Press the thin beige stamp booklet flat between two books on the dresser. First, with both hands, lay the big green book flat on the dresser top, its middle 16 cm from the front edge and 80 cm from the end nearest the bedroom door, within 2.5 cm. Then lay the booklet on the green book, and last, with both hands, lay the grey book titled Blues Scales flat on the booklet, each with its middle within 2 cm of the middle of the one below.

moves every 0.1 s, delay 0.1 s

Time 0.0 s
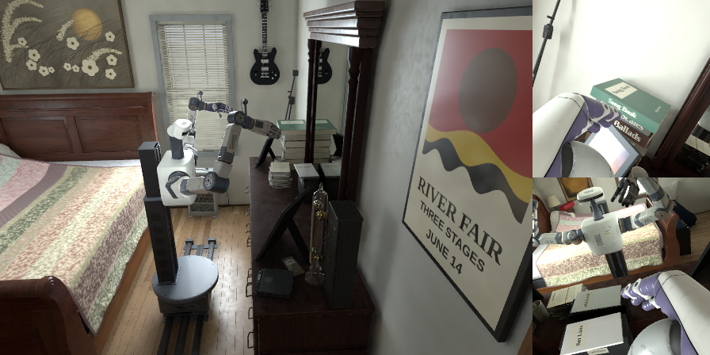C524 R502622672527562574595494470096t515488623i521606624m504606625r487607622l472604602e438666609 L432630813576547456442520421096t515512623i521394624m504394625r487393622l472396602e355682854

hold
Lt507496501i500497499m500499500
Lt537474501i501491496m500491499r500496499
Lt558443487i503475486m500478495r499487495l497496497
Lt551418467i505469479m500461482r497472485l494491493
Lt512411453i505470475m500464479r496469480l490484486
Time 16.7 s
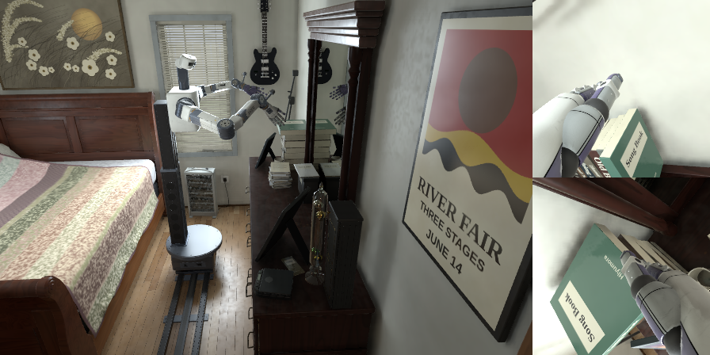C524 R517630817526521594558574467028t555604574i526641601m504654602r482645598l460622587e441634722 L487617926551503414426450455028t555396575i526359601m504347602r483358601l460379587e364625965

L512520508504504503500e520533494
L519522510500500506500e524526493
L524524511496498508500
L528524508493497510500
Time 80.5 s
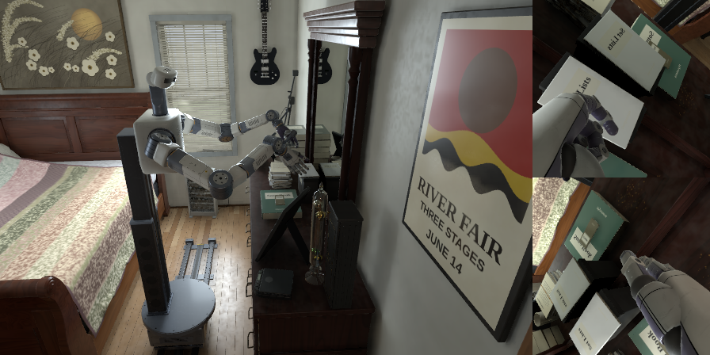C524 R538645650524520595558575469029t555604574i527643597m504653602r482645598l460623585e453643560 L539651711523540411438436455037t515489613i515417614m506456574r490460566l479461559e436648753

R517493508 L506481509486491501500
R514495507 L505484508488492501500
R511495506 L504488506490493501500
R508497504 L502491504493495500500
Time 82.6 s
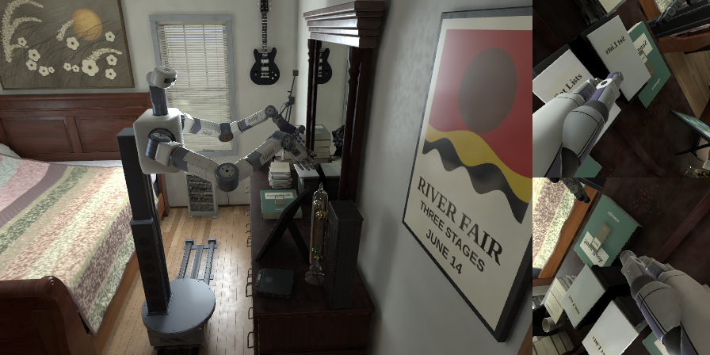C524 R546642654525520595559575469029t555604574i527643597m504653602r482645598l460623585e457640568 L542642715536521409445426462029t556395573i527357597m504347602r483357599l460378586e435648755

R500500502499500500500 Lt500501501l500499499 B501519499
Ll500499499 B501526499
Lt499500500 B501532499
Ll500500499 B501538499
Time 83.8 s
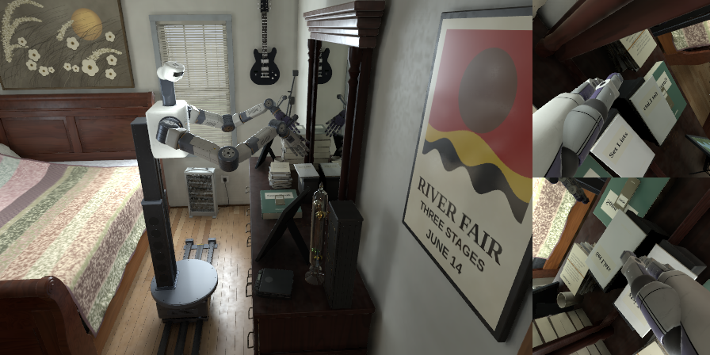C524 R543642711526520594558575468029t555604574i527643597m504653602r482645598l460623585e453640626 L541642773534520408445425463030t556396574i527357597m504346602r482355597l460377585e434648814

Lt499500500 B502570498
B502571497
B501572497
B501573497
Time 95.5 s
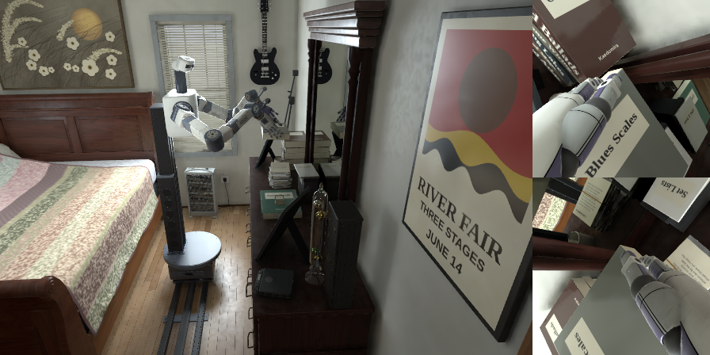C524 R510636770529525592557573462030t555604574i526643596m504653602r483645597l460623585e428637680 L509636807537525410447427458029t555396574i527357596m504347602r482355597l460377585e433658886

Ll500507507 B500489500
Rr502484515 Lm500507508r502518515 B500489500
B500489501
Lm500508508r502518516 B500489501
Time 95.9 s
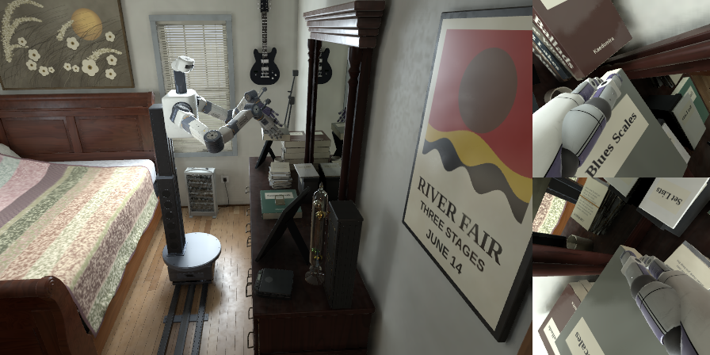C524 R510636765529525592557573462030t555604574i526643596m504653602r482645597l461623585e429637675 L509636802537525410447427458030t555396574i527357596m504347602r482355597l460377585e433658881

Lm501508508 B500489500
Rl501491508 Lr502517516 B500490500
Lm501507507 B500490500
Ll500507507 B500490501
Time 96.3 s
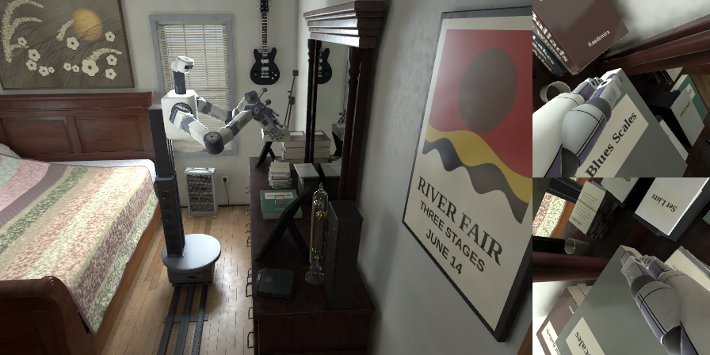C524 R511636761529525592557573462030t555604574i526643596m504653602r483645597l461623585e429637671 L509636797537525410447427458030t555396574i527357596m504347602r482355597l460377585e433658876

Lr503518516 B500490501
Rr502483515l500490509 Lm501508508 B500490500
Rl500491509 B500490500
B500491500
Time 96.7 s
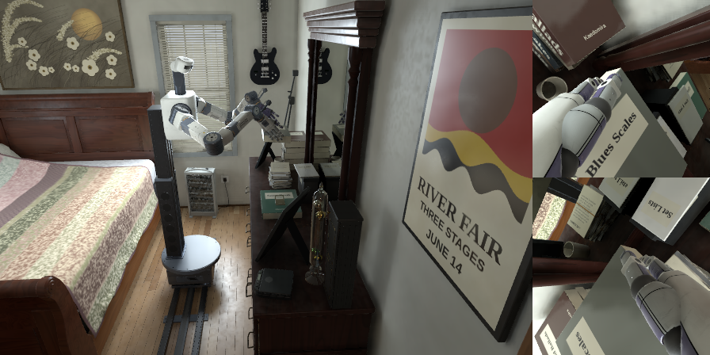C524 R511636757528525592557573462030t555604574i526643596m504653602r482645597l460622585e429637667 L509636793537525411447427457030t555396574i527357596m504347602r482355597l460377585e434658872

B500491500
B500492500
B500492501
B500493501
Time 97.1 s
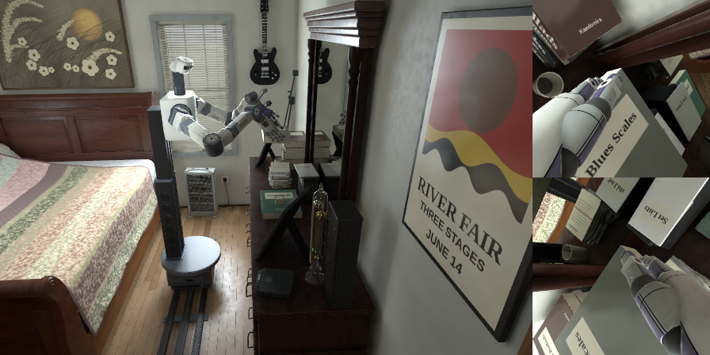C524 R511636753528525592557573463030t555604574i526643596m504653602r482645597l460622585e429637663 L510636790537525411447427457030t555396574i527357596m504347602r482355597l460377585e434658868

Rr502483515 Lm501508507 B500493500
Lr502519516 B500494500
B500495500
Lm501509508 B500495500
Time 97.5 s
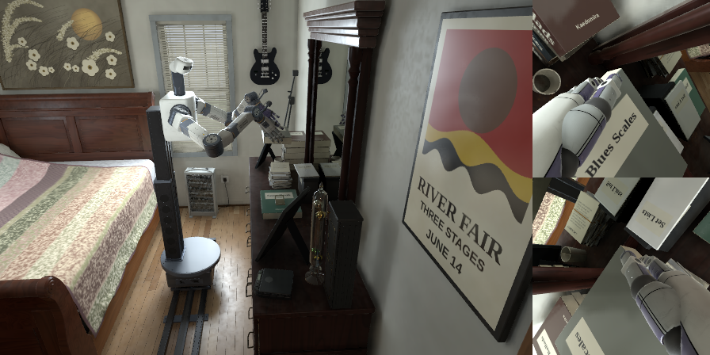C524 R511636750528525593557573463029t555604574i526643596m504653602r482645597l460622585e430637660 L510636787537525411447427457029t555396574i527357596m505347602r482355597l460377585e434658866

Rl501492508 Lm501509509 B500496500
Rm501494507 B500496500
hold
B500498500
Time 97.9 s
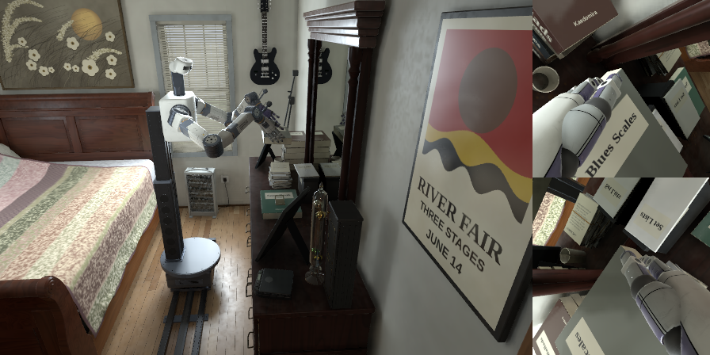C524 R511636749528525593557573463030t555604574i526643596m504654602r482645597l460623585e430637659 L510636785537525411447427457029t555396574i527357596m505348602r482355597l460377585e434658864

Lm500509509
Rm501494506
Rm501495506r503483516 B500499500
Lm500508509 B500498500
B500496500
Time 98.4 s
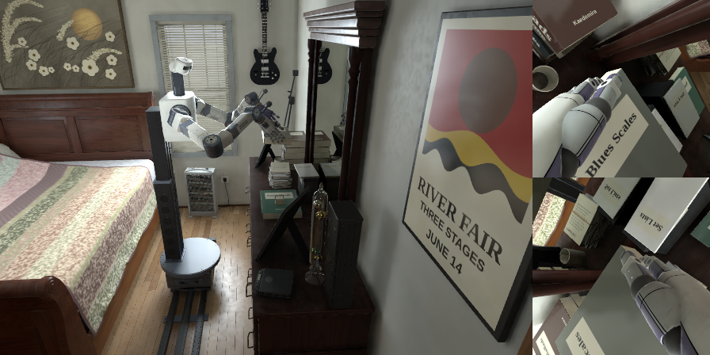C524 R511636749528525592557573463030t555604574i526643596m504654602r482646597l460623585e430637658 L510636785537525411447427457029t555396574i527357596m504348602r482355598l460377585e434658863

Rm501490510r503483516l501491509 Lm501507508 B500495500
Rr503482516 Lr503518516 B500494500
Ll500506506 B500493501
Rm501493506 Lm501507507 B500491501
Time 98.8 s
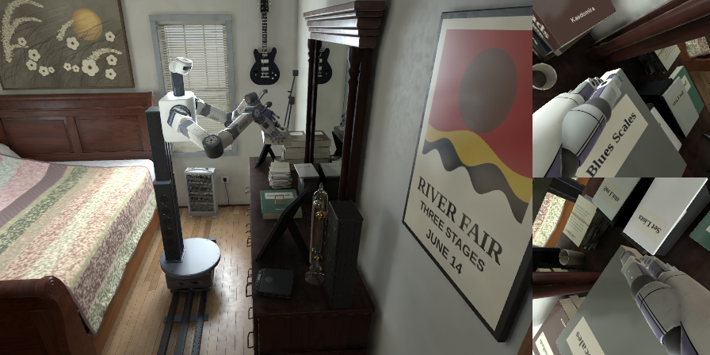C524 R511636746528525592557573463030t555604574i526643596m504653603r483645598l460623586e430637656 L510636783537525411447427457030t555396574i527357596m504347602r482355597l460377585e434658861

Rm501495504r502483514 Lm501506507 B500490500
B500490500
Rm501494505l501492507 Lm500506507l500507507 B500490500
Rm501493507 B500490500
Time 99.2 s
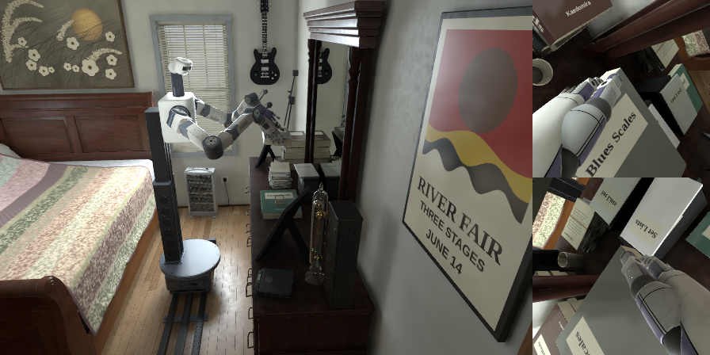C524 R512636742528525593557573463029t555604574i526643596m505653602r482645597l460622586e430637651 L510636779537525411447427457030t555396574i527357596m504346602r482354597l460377585e434658857

Rl500493507 Lm500507507 B500490500
Rm500494507r502482515l500492508 Lr503519517 B500491501
Rm500493507 Lm501507506r503520517 B500492501
Rm500493507r503482516l500492508 Ll500507508 B500493500
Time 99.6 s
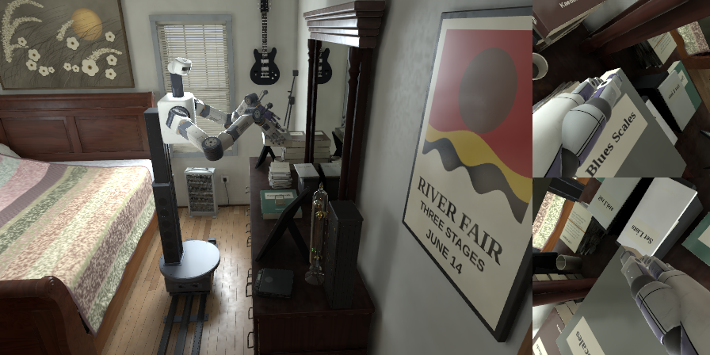C524 R512636738528525593557573463029t555604574i526643596m505653602r482645597l460623585e431637647 L510636775537525411447427457030t555396574i527357596m504346602r482355597l460377585e434658853

Rm500494507r503481516 Lm501508507 B500493500
Rm500495506r503481517 Lr502520517 B500495500
Rr503481517 Lm500507507l500509508 B500496500
Rl501492508 Ll500510509
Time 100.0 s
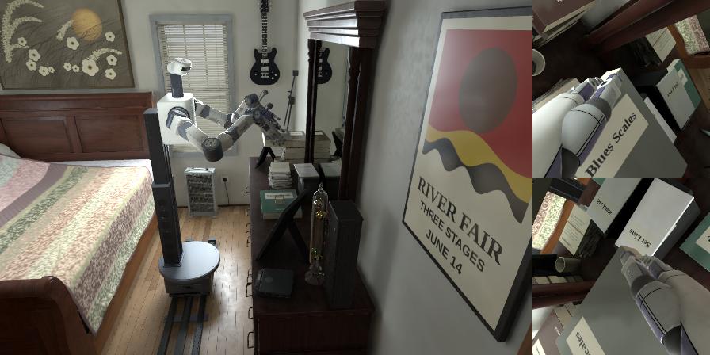C524 R512636735528525593557573463030t555604574i526643596m504653602r482645597l460623585e431637645 L510636772537525411447427457029t555396574i527357596m505347602r482355597l460377586e434658850

Rr503482517 Lm500506507l500509508
Ll500507506 B500499500
B500497500
Rr503481517 Lm500507507 B500495500
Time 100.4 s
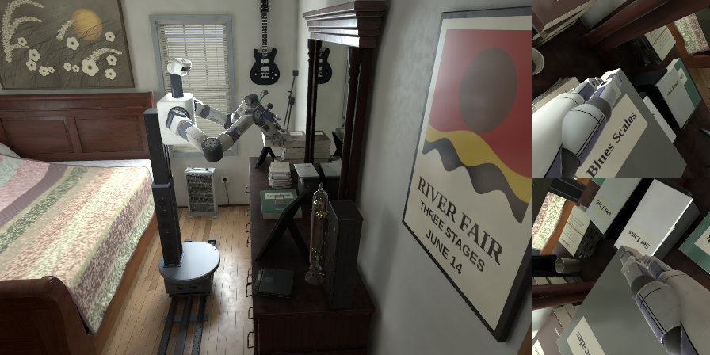C524 R512636735528525593557573463030t555604574i526643596m504654602r482646597l460623585e431637644 L510636772537525411447427457030t555396574i527357596m504347602r482355597l460378585e434658850

Ll500508507 B500494500
Ll500508508 B500493501
Rr503481516 B500492501
B500491500
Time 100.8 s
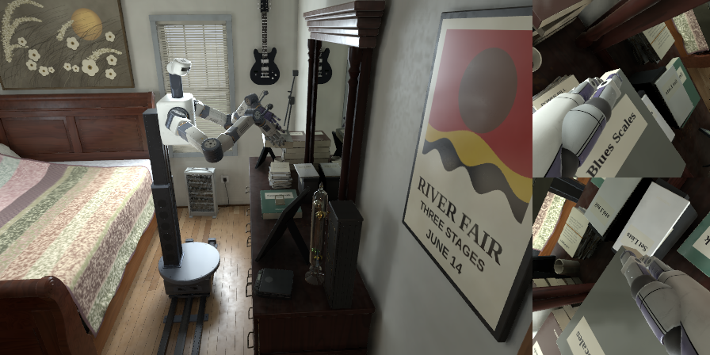C524 R512636732528525593557573463030t555604574i526643596m504654602r482645597l460623585e431637641 L511636768537525411447427457029t555396574i527357596m504347602r482355598l460378586e434658847

Lm501507507l500507507 B500490500
Rm500494507 Lr503519516 B500490500
Lm501506507 B499490500
Ll500507507 B499490500
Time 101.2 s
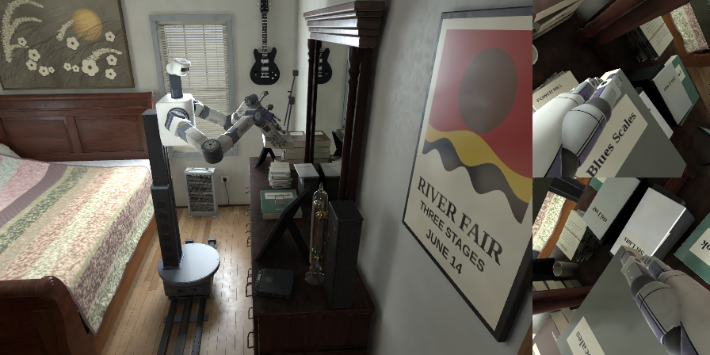C524 R513636727528525593557573463030t555604574i526643596m504654602r482645597l460623585e431637637 L511636764537525411447427457029t555396574i527357596m504347602r482355597l460378585e434658842

Rm501495506 B501491501
Rm501494507 B500492501
Rm501493507l500492508 Lm501506506l500506507 B499492500
Rm501490509 B500493500
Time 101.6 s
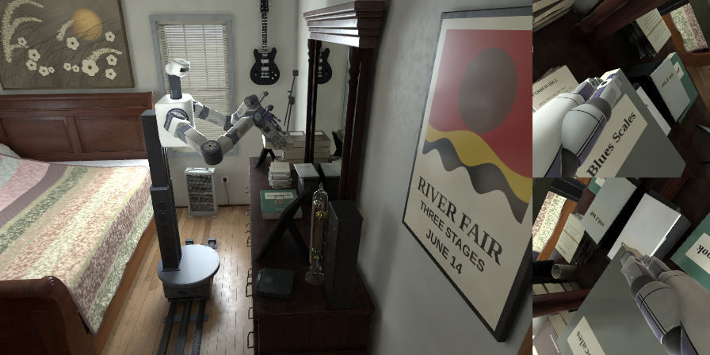C524 R513636724528525593557573463030t555604574i526643596m504654602r482645597l460623585e432637633 L511636761538525411447427457030t555396574i527357596m504347602r482355597l460378585e434658839

Lr504519517 B500495500
Rm500495505r502481516l500492508 Ll500506506 B500497500
Rm500495505 Ll500507507
B500499500
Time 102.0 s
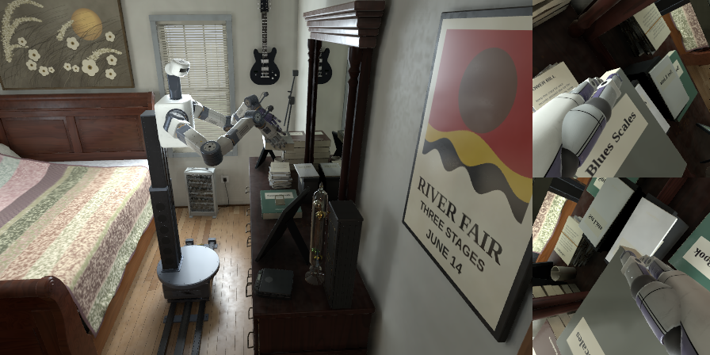C524 R513636722528525593557573463029t555604574i526643596m505653602r483645597l460623585e432637632 L511636759538525411447427457030t555396574i527357596m505346602r483355597l460377585e435658837

Ll500506506
Lr503520517 B500498500
Ll500507507 B500497500
B500496500
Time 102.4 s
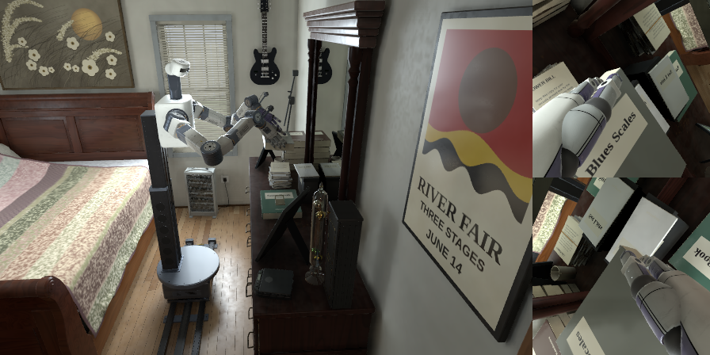C524 R513636722528525593557573463029t555604574i526643596m504653602r482645597l460623585e432637631 L511636759538525411447427457030t555396574i527357596m505346602r483354597l460377585e435658836

B500495500
Lm500507507 B500495500
Lr502520518l499508507 B500494501
B500493501
